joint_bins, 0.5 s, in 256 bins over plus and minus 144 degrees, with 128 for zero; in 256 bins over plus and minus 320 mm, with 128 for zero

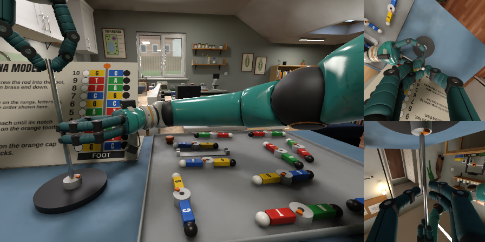R joints 74 31 -54 51 -24 77 -10, 530 41 125, -30 95 1, -95 -30 0, 16, tips 0 -16 145, 12 16 147, -12 16 147. L joints 127 43 -91 76 -65 88 161, 532 52 244, 0 1 -100, -23 97 1, 1, tips 0 8 146, 12 -12 147, -12 -7 147. Torso joints 447. Base. Head -24 15. Camera 191 -38 217, 88 -39 -26, -40 -91 0

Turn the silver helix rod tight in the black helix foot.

128 128 128 128 128 128 128 34 128 128 128 128 128 128 128 128 128 126 127 132 127 125 130 84 0 128 122 124 128 135 125 128 133 125 128 128 128 128 128 128
